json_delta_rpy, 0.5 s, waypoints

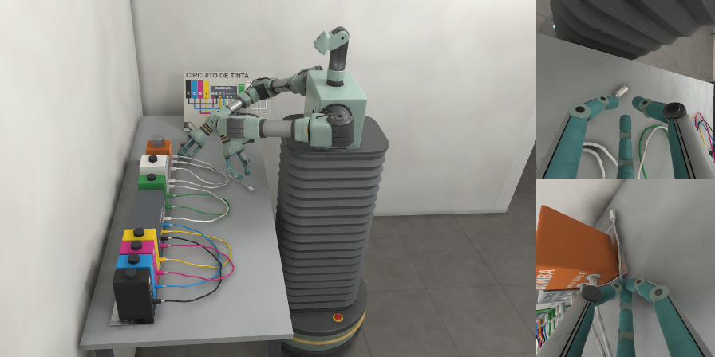R 631 -261 31, 71 35 -62, -55 -27 -79, 0, tips 0 -6 147, 6 4 147, -5 4 147. L 352 -47 68, -42 49 -77, -50 58 64, 24, tips 0 20 147, 17 -10 147, -17 -10 146. Base. Camera 462 1625 1181, -10 -82 -56, -99 9 4

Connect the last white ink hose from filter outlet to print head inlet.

{"right": {"position": {"x": -10.2, "y": 29.5, "z": -13.7}, "rotation": {"roll": 0.0, "pitch": 0.0, "yaw": -0.1}, "thumb": {"thumb_x": 0.0, "thumb_y": 10.0, "thumb_z": -5.5}, "index": {"index_x": -13.0, "index_y": -7.4, "index_z": -7.7}, "middle": {"middle_x": 11.8, "middle_y": -7.7, "middle_z": -7.8}}, "left": {"position": {"x": 0.0, "y": -0.6, "z": -0.3}, "rotation": {"roll": -0.2, "pitch": 0.0, "yaw": 0.2}, "thumb": {"thumb_x": 0.0, "thumb_y": 0.0, "thumb_z": -0.4}, "index": {"index_x": 0.5, "index_y": -0.7, "index_z": 0.0}, "middle": {"middle_x": -0.4, "middle_y": -0.4, "middle_z": 0.5}}}
